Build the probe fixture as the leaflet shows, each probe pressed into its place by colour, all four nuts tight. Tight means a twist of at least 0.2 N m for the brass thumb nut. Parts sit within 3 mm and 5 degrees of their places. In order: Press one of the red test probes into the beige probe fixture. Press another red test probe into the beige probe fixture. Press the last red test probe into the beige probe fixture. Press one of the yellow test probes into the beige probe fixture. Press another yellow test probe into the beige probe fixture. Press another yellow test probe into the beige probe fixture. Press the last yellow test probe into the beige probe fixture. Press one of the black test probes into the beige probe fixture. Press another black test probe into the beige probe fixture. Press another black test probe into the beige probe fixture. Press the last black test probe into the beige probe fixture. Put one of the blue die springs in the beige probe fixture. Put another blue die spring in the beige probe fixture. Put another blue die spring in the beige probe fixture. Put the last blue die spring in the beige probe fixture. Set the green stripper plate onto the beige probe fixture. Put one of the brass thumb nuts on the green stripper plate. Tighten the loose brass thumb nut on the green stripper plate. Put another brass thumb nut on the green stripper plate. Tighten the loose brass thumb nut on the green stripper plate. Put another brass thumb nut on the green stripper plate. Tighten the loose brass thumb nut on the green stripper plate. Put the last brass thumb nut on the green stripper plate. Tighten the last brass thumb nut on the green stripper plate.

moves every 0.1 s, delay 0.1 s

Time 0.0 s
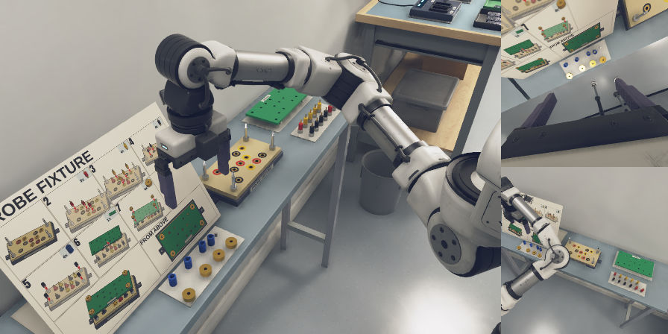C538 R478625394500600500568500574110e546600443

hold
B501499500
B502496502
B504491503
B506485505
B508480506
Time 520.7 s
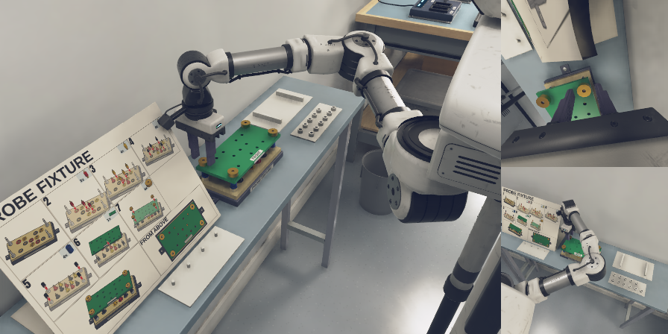C538 R471657459500600500418500557039e560600475

R514480509500496500500
R522480515500495500500
R527480517500494500500
R533480519500493500500
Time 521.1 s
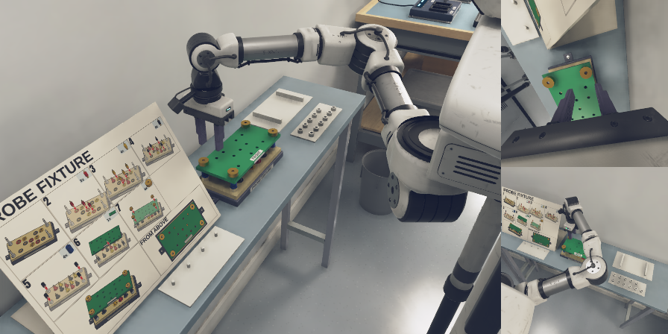C538 R479649465500600500414500551039e569597475

R536481519500491500500
R540485521500490500500
R543489522500490499540e541504497
R545490523500490499540
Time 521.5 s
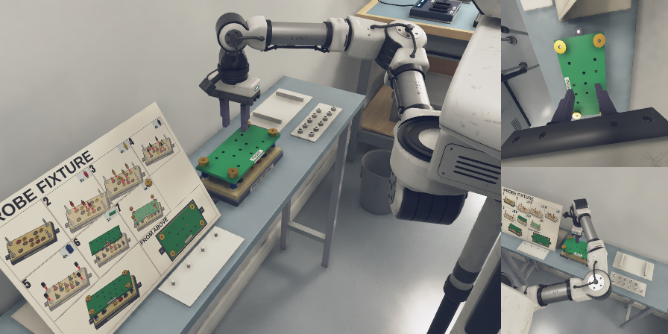C538 R495643473500600500408500540039e585596475

R544490522500489500540
R544489521500489500540
R543490521500490499540
R541490519500490499539
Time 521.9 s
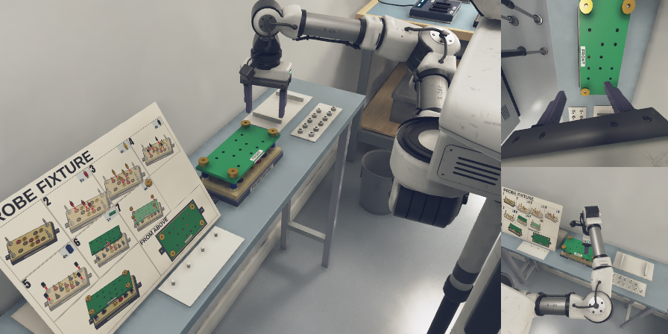C538 R513638482500600500403500525081e601598471

R537491517500491500500e531491485
R533492515500492500500
R529493514500493499500
R524495512500494500500
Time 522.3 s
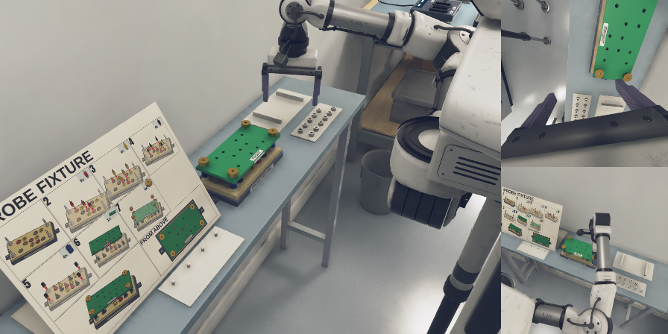C538 R527635488500600500401500513110e612596466

R519496510500496500500
R514498507500497500500
R508499505500498499500
R504500503
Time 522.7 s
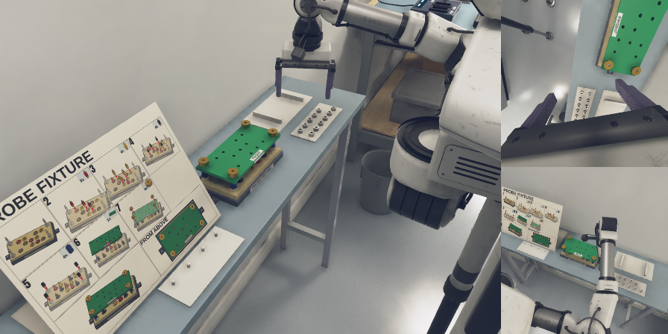C538 R533634492500600500400500508110e616597464

hold
hold
hold
hold
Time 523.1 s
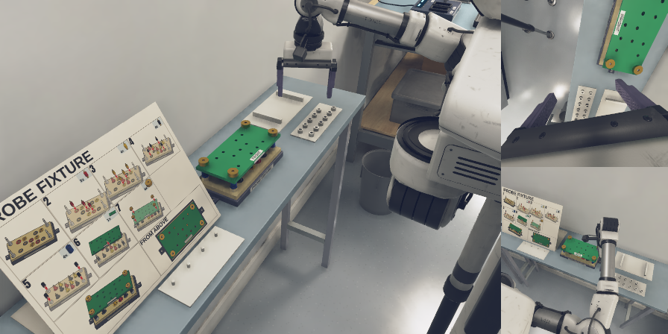C538 R533634492501600500400501508110e616597464

hold
hold
hold
hold
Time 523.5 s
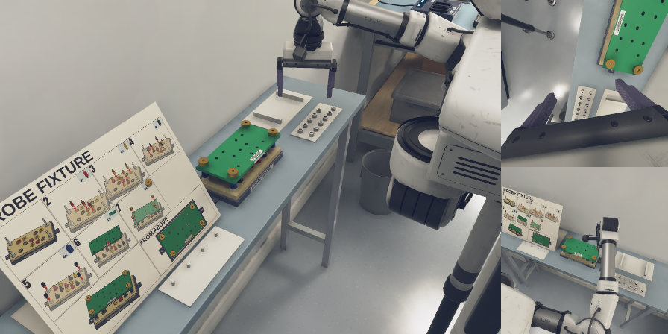C538 R533634492501600500400501508110e616597464

done
